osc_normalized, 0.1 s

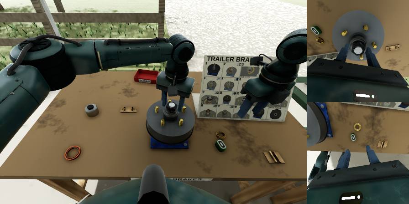R 403 -307 1012, 0 0 -100, 26 -97 0, 48. L 464 -69 980, 0 0 -100, 44 90 0, 50. Base. Head 0 44. Camera 111 0 1338, 72 0 -70, 0 -100 0

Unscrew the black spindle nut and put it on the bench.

[0.000, 0.000, 0.000, 0.000, 0.000, 0.000, 0.13, 0.003, 0.003, 0.000, 0.000, 0.000, 0.013, 0.54, 0.000, 0.000, 0.000, 0.000, 0.000]
